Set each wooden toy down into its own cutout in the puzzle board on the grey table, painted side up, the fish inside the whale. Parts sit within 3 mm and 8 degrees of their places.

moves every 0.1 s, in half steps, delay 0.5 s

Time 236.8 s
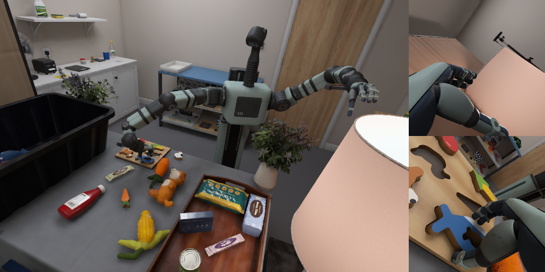C531 R437682484507600503547494588059t513503604i520575605m506575605r492533555e464602498 L630556408473565429522576561080t513510603i518411604m503411605r489410602e673555523

R574444529501552502500m500499500e543402496
R590470538502566504500i500501500r500500501e550408492
R590486543500572504500e550424496
R589492544500572504500
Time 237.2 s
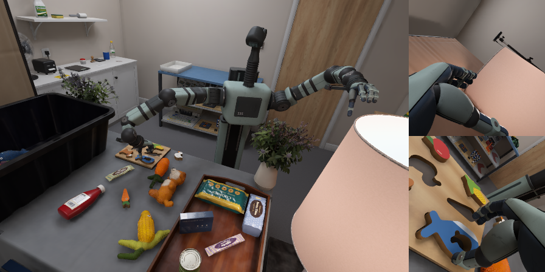C531 R438671485507600502552495586055t512506604i520573605m506574605r492534555e465593499 L630556408473565429522576561080t513510603i518411604m503411605r489410602e673555523

R587496545502572504500
R586500543502572504500
R589510539503570501500
R577524530503558501500
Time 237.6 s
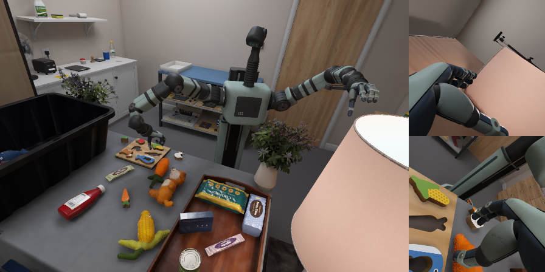C531 R452663490505600500579496562055t512506604i520573605m506574605r492534555e472577498 L630556408473565429522576561080t513510603i518411604m503411605r489410602e673555523

R550542519503538501500
R525542509500518500500
R511528503500506500500
R503510501
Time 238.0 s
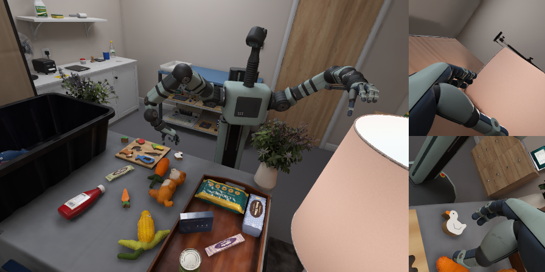C531 R470663498501600499599500514055t512506604i520573605m506574605r492534556e481565498 L630556408473565429522576561080t513510603i518411604m503411605r489410602e673556523

hold
hold
hold
hold
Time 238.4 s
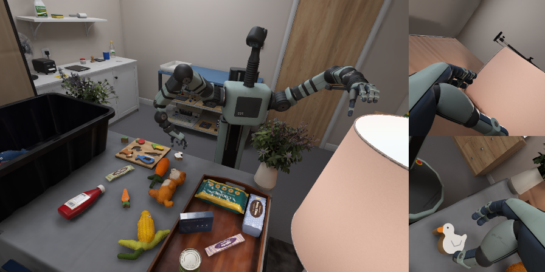C531 R479671501500600500599500489055t512506604i520573605m506574605r492534556e482566497 L630556408473565429522576562080t513510603i518411604m503411605r489410602e673556523

R499524503
R499546503499498498500
R497550504
R499542503t500502500i500498500m500498500
R501532502t500506500i500495500m500495500
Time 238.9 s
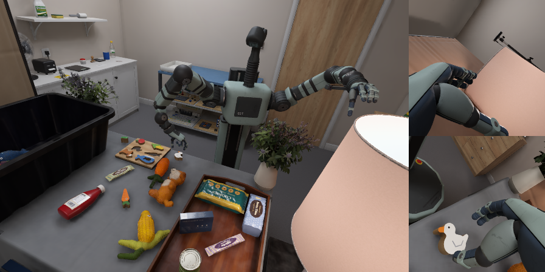C531 R480672501500600500599500489055t512506604i520573605m506574605r492534556e482567497 L630556408473565429522576561080t513510603i518411604m503411605r489410602e673556523

R501522502i500495500
R501512502t500503500i500499500m500499500
R501506502t501507500i500497500m500497500r500500499
Rt500501500i500499500m500499500r500499500
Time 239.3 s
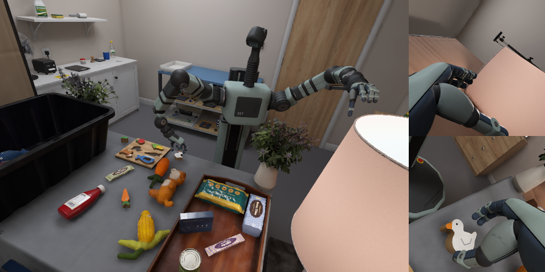C531 R479679501501600500600499490055t512506604i520573605m506574605r492534556e478573496 L630556408473565429522576561080t513510603i518411604m503411605r489410602e673556523

R501500502t500505500i500496500m500497500r500500499
Rt499500500i500498500r500500501
Rt500504500i500495500m500495500
Rt500499500i499500500m500495500
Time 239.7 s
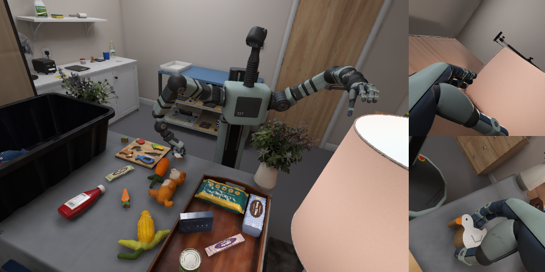C531 R479684502501600500600499490046t512511604i520569605m506569605r492534556e475577495 L630556408473565429522576561080t513510603i518411604m503411605r489410602e673556523

Ri500501500m500495500
Rt500503500i500498500m500499500r500500499
Rt501509499i500495500m500499500r500500498
Rr500500497
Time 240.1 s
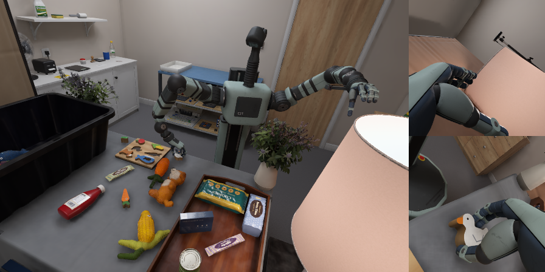C531 R479685502501600500600499490040t512514604i520566605m505567605r492534555e475577495 L630556408473565429522576561080t513510603i518411604m503411605r489410602e673556523

R501494502t501510498m500498499
R501472502i500495499m500497499r500500498
R497448504500504500500t500510499i500493499m499495499r500500498
R474432507500526500500m499494499r500500498
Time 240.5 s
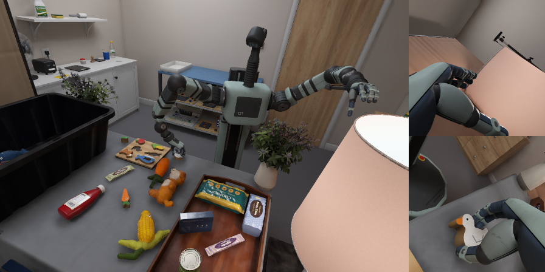C531 R479685502501600500600499490037t512514605i520565605m506563605r492534556e475577495 L630556408473565429522576561080t513510603i518411604m503411605r489410602e673556523

R448432509500550500500r500500498
R428454513500566500500t501511498r500500498
R418476512500574500500r500500498
R418492512500578500500t501511498i499496499r500501498
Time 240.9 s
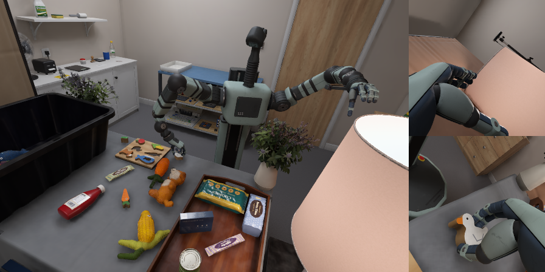C531 R479683501501600500600499490035t513516604i520565606m506564605r492534553e476576495 L630556408473565429522576561080t513510603i518411604m503411605r489410602e673556523

R419498513500580500500t501509498r500501498
R422498514500580500500t501511498i500495499
R422496514501578502500t501510498r500501499e477506534
R423496516501578502500t501511498r500501499e486508516
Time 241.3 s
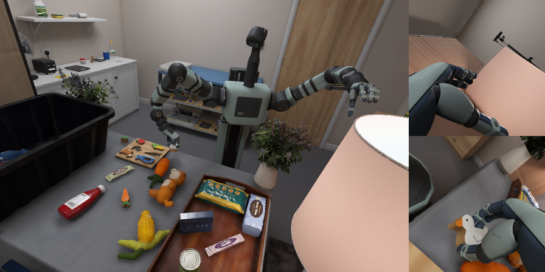C531 R468670503500600500589500455034t512516605i520563605m505563605r492534550e470566510 L630556408473565429522576561080t513510603i518411604m503411605r489410602e673556523

R421498517501578502500t502513498i500494499m500494498e488508515
R424502515498580501500e491512505
R423506513498580501500e495512494
R423512513500578500500t501513497
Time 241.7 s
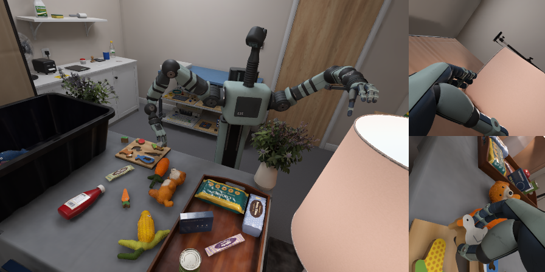C531 R453669505501600500556499417034t512516604i519563605m505563605r492535548e464566519 L630556408473565429522576561080t513510603i518411604m503411605r489410602e673556523

R425518512500574500500
R439532509501558502500
R460540505501538502500
R481532503501520502500
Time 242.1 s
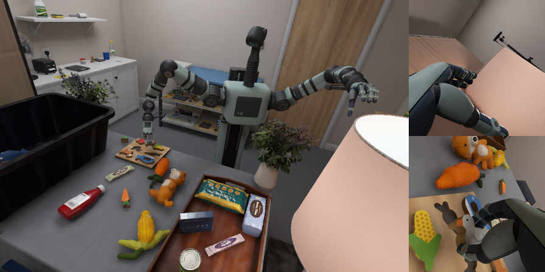C531 R436669508501600500502500400034t513516605i520563605m506563605r492536547e462568522 L630556408473565429522576561080t513510603i518411604m503411605r489410602e673555523

R495518503
R502508504
hold
R503500501
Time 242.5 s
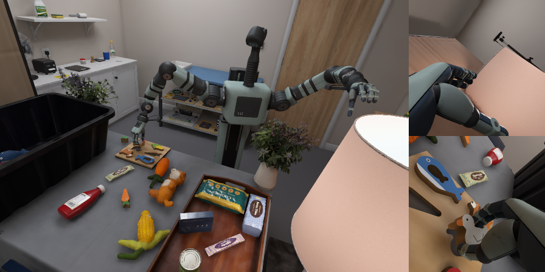C531 R421674510501600500453500412034t513517604i520563605m506563605r492536547e460571522 L630556408473565429522576561080t513510603i518411604m503411605r489410602e673555523

hold
hold
hold
R504498503500504500500
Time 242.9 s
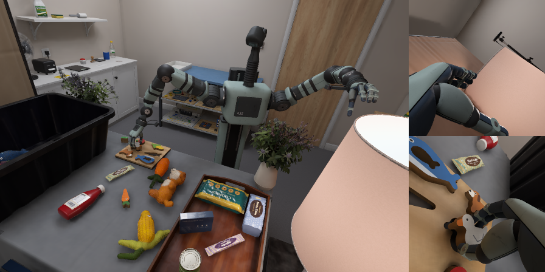C531 R418679511500600500445500416034t513517604i520563605m506563605r492536547e458574523 L630556408473565429522576561080t513510603i518411604m503411605r489410602e673555523

R504500500499514503500
R506502499500516504500
R504504500501510502500
R503504501
R499506503
R499508503
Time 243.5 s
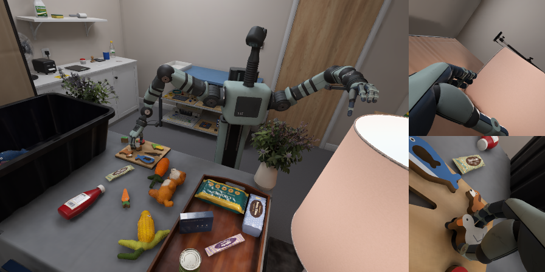C531 R418679510500600500444500417034t513517604i520563605m506563605r492536547e459574522 L630556408473565429522576561080t513510603i518411604m503411605r489410602e673555523

R501510502
R503510501
R501506502
hold
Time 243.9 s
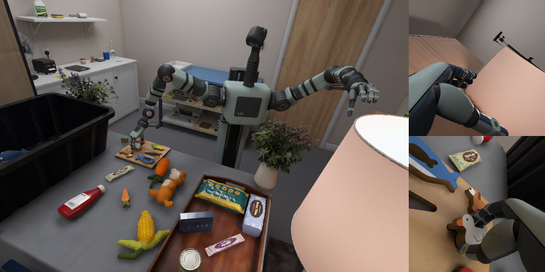C531 R419680510499600500439500421034t513517604i520563605m506563605r492536547e459573521 L630556408473565429522576561080t513510603i518411604m503411605r489410602e673555523

hold
Rt500511498i500495499
Rt500504500i500498500m500498500
Rt500499500i500501500m500501500
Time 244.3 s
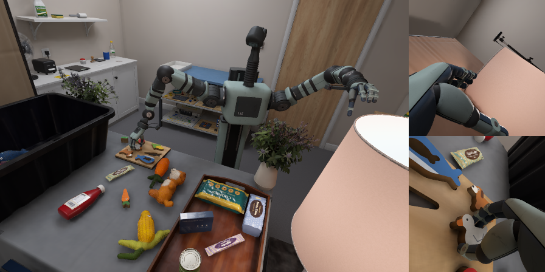C531 R418683510499600501439500421034t513517604i520563605m506563605r492536547e458575522 L630556408473565429522576561080t513510603i518411604m503411605r489410602e673555523

hold
Ri500501500m500501500
Rt500499500i500501500m500501500
Rt500498500i500503500m500502500
Rt500494500i500506500m500506500r500499502
Rt500493500i500506500m499507500r500499504
Rt500496500i500503500m499506500r500499504
Rm499504500r500499505
R501480502r500499504
R499456503500502500500t500499500i500501500m500502500r500499503
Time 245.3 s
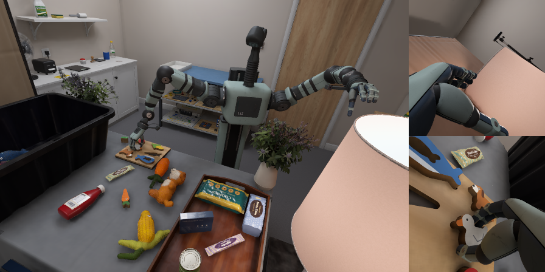C531 R418683510499600500439500421038t513514604i520565605m506565605r492536547e458575522 L630556408473565429522576561080t513510603i518411604m503411605r489410602e673555523

R483438516498518501500t500497500i500503500m500502500r500500502
R466436534498540501500t500497500m500501500
R446456549500558500500
R435482557499570498500m500499500
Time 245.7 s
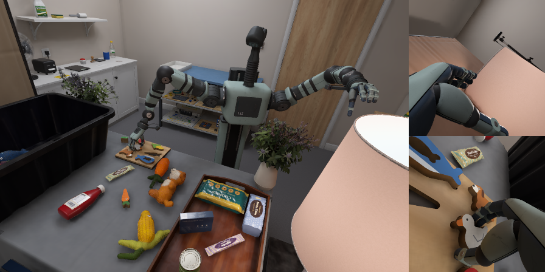C531 R418683510499600500439500421050t512509604i520570605m505572605r492534552e458575522 L630556408473565429522576561080t513510603i518411604m503411605r489410602e673555523

R430494560500574500500e501500497
R430496560500574500500
R440494550498564501500
R451494540499552503500
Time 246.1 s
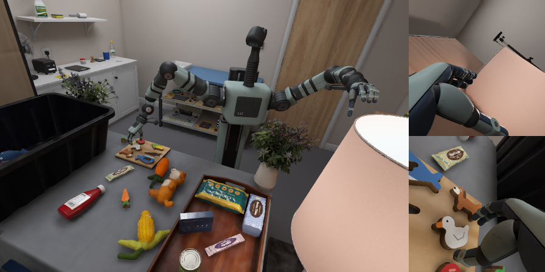C531 R415672513499600500428499430054t512507604i520573605m505574605r492534555e463568520 L630556408473565429522576561080t513510603i518411604m503411605r489410602e673555523

R468496526501534502500
R485498515500518500500
hold
hold
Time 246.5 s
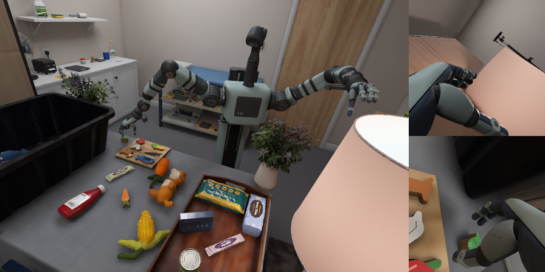C531 R400670525500600500403500474055t512506604i520573605m505573605r492534555e463568519 L630556408473565429522576561080t513510603i518411604m503411605r489410602e673555523

hold
R501498502
R501500502
R501516502
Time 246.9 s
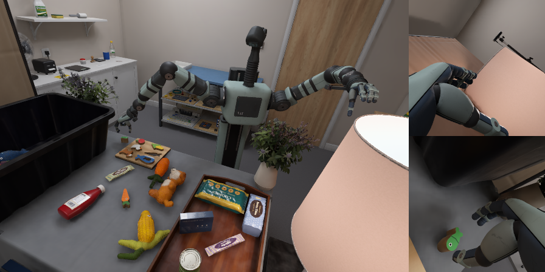C531 R393669531500600500400500502055t512506604i520573605m505573605r492534555e462569519 L630556408473565429522576561080t513510603i518411604m503411605r489410602e673555523

R503536501
R501546502
R499540503t500501500i500498500m500499500
R498530501t500505500i500495500m500496500
R503522501m500495500
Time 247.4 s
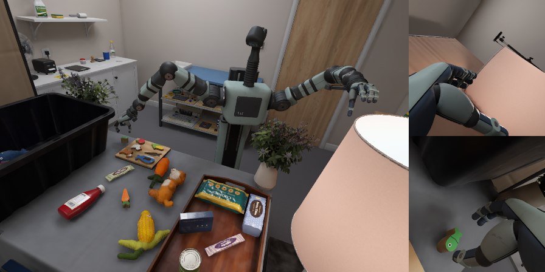C531 R393670531499600500400499501055t512506604i520573605m505573605r492534555e462570519 L630556408473565429522576561080t513510603i518411604m503411605r489410602e673555523

R503514501t500503500i500499500m500499500
Rt500507500i500496500m500497500r500500499
R501502502t500499500i500499500m501500500r500500501
R501500502t500504500i500497500m500497500r500500499
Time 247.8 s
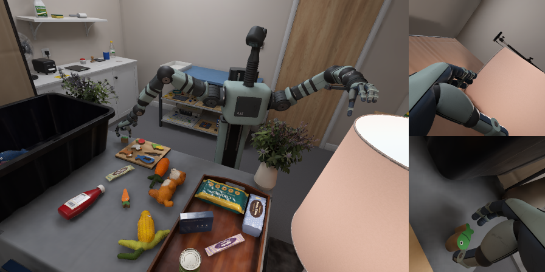C531 R392679531500600500400500501052t512507604i520571605m505572605r492534555e458576520 L630556408473565429522576561080t513510603i518411604m503411605r489410602e673555523

Rt500499500i500499500m500499500r500500501
Rt500504500i500496500m500496500
Rt500504500i500495500m500495500
Ri500495500m500495500
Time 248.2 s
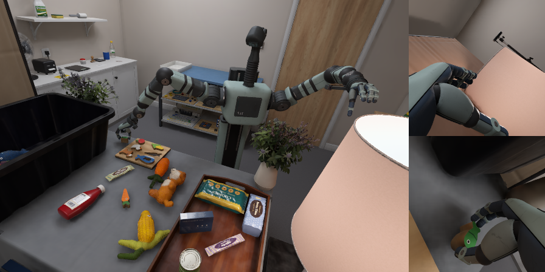C531 R393681530499600500400499501043t513513605i520567605m505569605r492534555e457577521 L630556408473565429522576561080t513510603i518411604m503411605r489410602e673555523

Rt500499500i500501500m500495500
Rt500501500i500499500m500499500
Rt501507499i499497499m500498499r500500499
Rt501513498i499494499m500497499r500500497
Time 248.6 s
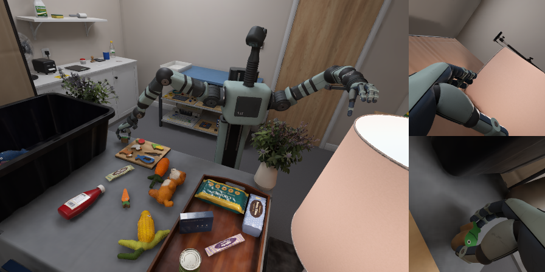C531 R392682530499600500400499501039t513513605i520565605m505566605r492534556e457578521 L630556408473565429522576561080t513510603i518411604m503411605r489410602e673555523

Rt501515497i499493499m500495498
hold
R501496502i499492499m500494499r500500498
R503478501r500500498
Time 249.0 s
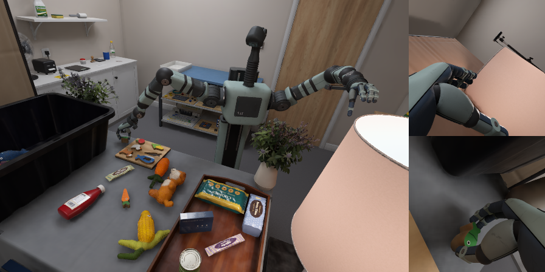C531 R392682530499600500400499501038t512513605i520564605m505563605r492534556e457578521 L630556408473565429522576561080t513510603i518411604m503411605r489410602e673555523

R506454499r500500498
R534444482500502500500
R567448465500508500500m500494498r500500498
R595464448500512500500
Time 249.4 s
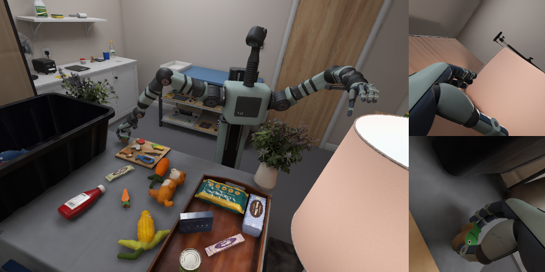C531 R392682530499600500400499501035t513515604i520564605m505563605r492534553e457578521 L630556408473565429522576561080t513510603i518411604m503411605r489410602e673555523

R607478441500512500500
R608490434501514497500i500493499r500501498
R601494431501514497500
R591496425500516500500
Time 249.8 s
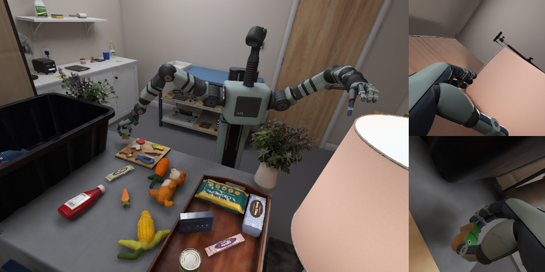C531 R397673528499600500400499502035t513515604i520564605m505563605r492534551e461572518 L630556408473565429522576561080t513510603i518411604m503411605r489410602e673555523

R584498419500518500500
R570502409500520500500t500513498r500501499
R554504401500522500500
R536508406499520498500
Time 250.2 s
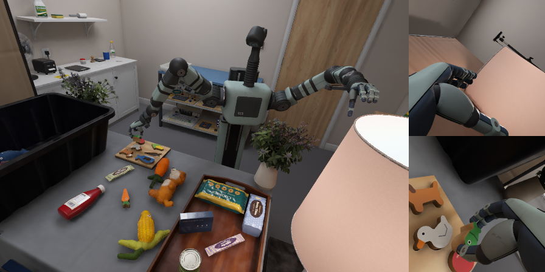C531 R418669515500600500401500512035t513515604i520563605m506562605r492535549e475561508 L630556408473565429522576561080t513510603i518411604m503411605r489410602e673555523

R520512422499516498500
R508514451
R502512478500504500500
R500508496
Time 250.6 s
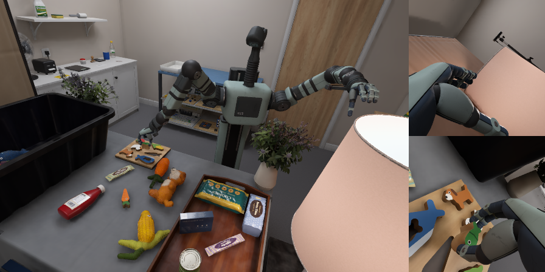C531 R435669494499600500404499527035t512515604i520563605m506562605r492536547e494561493 L630556408473565429522576561080t513510603i518411604m503411605r489410602e673555523

hold
hold
hold
R500502500
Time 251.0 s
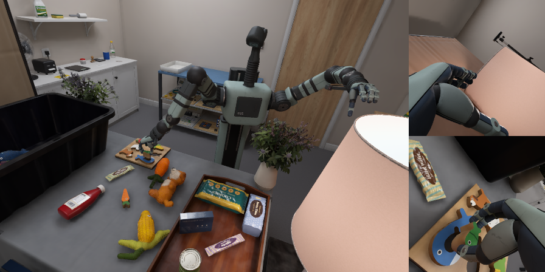C531 R438672482500600500406500534035t512515604i520563605m506562605r492536547e498565488 L630556408473565429522576561080t513510603i518411604m503411605r489410602e673555523

R500506500500502500500
R500510500500504500500
R500510500t502513498
R500510500
R501510502
R501510502
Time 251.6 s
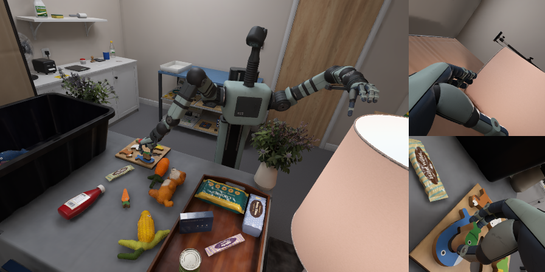C531 R438673482500600500406500535035t512515604i520563605m506562605r492536547e498566488 L630556408473565429522576561080t513510603i518411604m503411605r489410602e673555523

R501510502
R501510502
R499510503
R499508503
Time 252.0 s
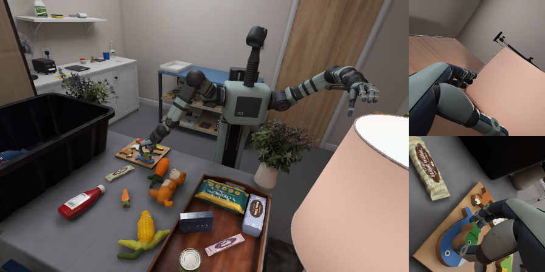C531 R438675482500600500407500536035t513515604i520563605m506562605r492536547e497568486 L630556408473565429522576561080t513510603i518411604m503411605r489410602e673555523

R499508503
R500510500
hold
R501498502
